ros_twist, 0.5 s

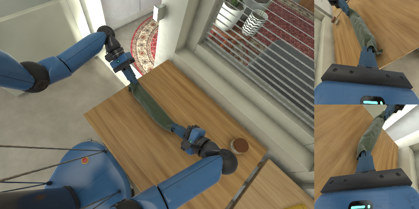R 521 -135 67, 1 84 -54, 61 43 67, 2. L 521 140 67, 0 -84 -54, -62 43 -66, 2. Base. Camera 293 -200 679, 35 27 -90, 76 -65 9

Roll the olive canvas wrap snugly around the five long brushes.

right_twist: {linear: {x: -0.007, y: 0.000, z: -0.003}, angular: {x: 0.00, y: 0.00, z: 0.00}}
right_gripper: {position: 0.000}
left_twist: {linear: {x: -0.006, y: 0.001, z: -0.002}, angular: {x: 0.00, y: 0.00, z: 0.00}}
left_gripper: {position: 0.003}
cmd_vel: {linear: {x: 0.000, y: 0.000}, angular: {z: 0.000}}
